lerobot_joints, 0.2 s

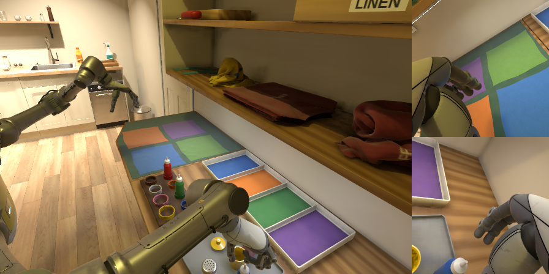R joints 65 95 -59 83 -109 72 -122, 605 -620 150, 0 1 -100, 64 -77 -1, 58, tips 13 14 134, 26 88 136, 7 88 135, -11 43 71. L joints 74 62 -34 116 71 -103 61, 636 243 303, 0 0 -100, -100 0 0, 104, tips 9 10 133, 25 -112 135, 7 -113 135, -11 -113 131. Torso joints 581. Base. Camera 280 -839 699, 56 69 -46, 78 -62 2
{"right_j1.pos": 64.6, "right_j2.pos": 95.5, "right_j3.pos": -59.4, "right_j4.pos": 82.6, "right_j5.pos": -108.8, "right_j6.pos": 72.5, "right_j7.pos": -122.1, "right_grip.pos": 56, "right_thumb_x.pos": 12.5, "right_thumb_y.pos": 13.8, "right_thumb_z.pos": 134.1, "right_index_x.pos": 26.0, "right_index_y.pos": 87.7, "right_index_z.pos": 135.6, "right_middle_x.pos": 7.3, "right_middle_y.pos": 87.5, "right_middle_z.pos": 135.2, "right_ring_x.pos": -10.8, "right_ring_y.pos": 43.3, "right_ring_z.pos": 71.0, "left_j1.pos": 74.2, "left_j2.pos": 62.0, "left_j3.pos": -34.2, "left_j4.pos": 116.4, "left_j5.pos": 70.5, "left_j6.pos": -103.4, "left_j7.pos": 60.7, "left_grip.pos": 100, "left_thumb_x.pos": 8.8, "left_thumb_y.pos": 9.9, "left_thumb_z.pos": 133.1, "left_index_x.pos": 24.9, "left_index_y.pos": -112.5, "left_index_z.pos": 134.8, "left_middle_x.pos": 6.5, "left_middle_y.pos": -112.6, "left_middle_z.pos": 135.3, "left_ring_x.pos": -11.3, "left_ring_y.pos": -113.2, "left_ring_z.pos": 131.3, "t1.pos": 581.2, "forward.pos": 0.0, "left.pos": 0.0, "turn_left.pos": 0.0}

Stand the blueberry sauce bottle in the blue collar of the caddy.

{"right_j1.pos": 60.8, "right_j2.pos": 94.7, "right_j3.pos": -60.7, "right_j4.pos": 83.9, "right_j5.pos": -110.8, "right_j6.pos": 68.2, "right_j7.pos": -118.5, "right_grip.pos": 55, "right_thumb_x.pos": 12.4, "right_thumb_y.pos": 13.9, "right_thumb_z.pos": 134.1, "right_index_x.pos": 26.0, "right_index_y.pos": 87.5, "right_index_z.pos": 135.6, "right_middle_x.pos": 7.3, "right_middle_y.pos": 87.4, "right_middle_z.pos": 135.1, "right_ring_x.pos": -10.9, "right_ring_y.pos": 43.3, "right_ring_z.pos": 71.1, "left_j1.pos": 74.2, "left_j2.pos": 62.0, "left_j3.pos": -34.2, "left_j4.pos": 116.3, "left_j5.pos": 70.5, "left_j6.pos": -103.4, "left_j7.pos": 60.6, "left_grip.pos": 100, "left_thumb_x.pos": 8.8, "left_thumb_y.pos": 9.9, "left_thumb_z.pos": 133.1, "left_index_x.pos": 24.9, "left_index_y.pos": -112.5, "left_index_z.pos": 134.8, "left_middle_x.pos": 6.5, "left_middle_y.pos": -112.6, "left_middle_z.pos": 135.3, "left_ring_x.pos": -11.3, "left_ring_y.pos": -113.2, "left_ring_z.pos": 131.3, "t1.pos": 581.2, "forward.pos": 0.0, "left.pos": 0.0, "turn_left.pos": 0.0}
